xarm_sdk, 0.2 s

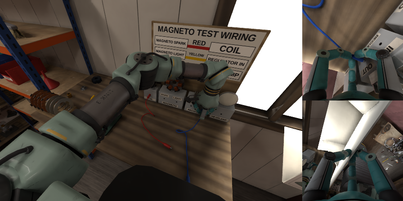R 389 -524 323, 0 0 -100, -100 2 0, 0, tips 0 -11 146, 4 2 146, -5 2 145. L 581 -37 40, 6 0 -100, 51 86 3, 10, tips 0 14 133, 10 -6 130, -11 -8 133. Base. Head 23 42. Camera 103 29 507, 69 29 -67, 38 -92 0
right.set_servo_cartesian([388.6, -524.2, 322.5, 179.8, 0.1, -91.1])
right.set_gripper_position(0)
right.move_thumb(0.0, -10.8, 145.7)
right.move_index(4.4, 2.2, 145.7)
right.move_middle(-5.0, 2.3, 145.3)
left.set_servo_cartesian([580.9, -36.7, 40.1, 178.3, 2.8, 149.2])
left.set_gripper_position(60)
left.move_thumb(0.0, 13.8, 132.8)
left.move_index(10.0, -5.8, 129.6)
left.move_middle(-10.8, -8.3, 132.5)
base.move(0.0, 0.0, 0.0)
head.move(22.6, 41.7)

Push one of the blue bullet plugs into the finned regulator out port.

right.set_servo_cartesian([388.7, -524.2, 323.2, 179.9, 0.1, -91.1])
right.set_gripper_position(202)
right.move_thumb(0.0, 14.6, 128.7)
right.move_index(-26.6, -15.7, 115.6)
right.move_middle(25.7, -14.9, 116.5)
left.set_servo_cartesian([582.8, -36.9, 43.8, 178.0, 3.4, 149.2])
left.set_gripper_position(0)
left.move_thumb(0.0, 11.0, 131.0)
left.move_index(8.9, -4.9, 129.5)
left.move_middle(-7.9, -4.4, 129.9)
base.move(0.1, 0.0, 0.0)
head.move(22.5, 41.7)
